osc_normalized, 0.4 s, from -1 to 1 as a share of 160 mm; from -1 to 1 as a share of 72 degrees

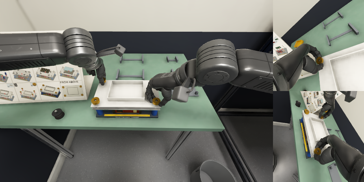R 441 -70 98, 0 0 -100, 65 76 0, 20, tips 16 30 124, 25 65 125, 5 66 125, -10 40 61, -21 39 55. L 557 158 98, 0 1 -100, -97 -24 0, 21, tips 16 -29 124, 24 -65 125, 6 -65 125, -10 -41 62, -21 -40 56. Base. Head 1 35. Camera 179 1 423, 69 1 -72, 1 -100 0

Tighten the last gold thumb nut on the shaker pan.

[0.001, 0.013, -0.003, 0.001, -0.001, -0.521, 0.96, 0.000, 0.000, 0.000, 0.000, 0.000, 0.000, 0.002, -0.008, -0.002, 0.001, 0.002, -0.018, -0.004, 0.007, -0.016, -0.001, 0.008, 0.000, -0.006, 0.003, -0.518, 0.92, -0.005, -0.030, -0.016, -0.007, 0.029, -0.009, -0.003, 0.017, -0.009, 0.001, -0.003, -0.018, -0.002, 0.000, -0.016, 0.000, 0.000, 0.000, 0.000, 0.000]
